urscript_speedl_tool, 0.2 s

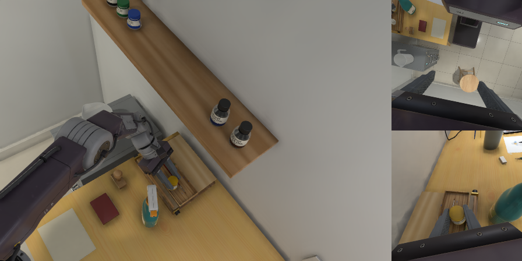R 81 905 362, 55 76 -34, -52 0 -86, 34. L -558 429 214, 0 100 0, -78 0 -63, 110. Camera 981, 15 83 53, 98 -18 0

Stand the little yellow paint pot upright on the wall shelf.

speedl(in_tool([0.017, -0.003, -0.018, 0.00, 0.00, 0.00]), a=5) # right
rq_move(255) # right
speedl(in_tool([0.000, 0.000, 0.000, 0.00, 0.00, 0.00]), a=5) # left
rq_move(0) # left
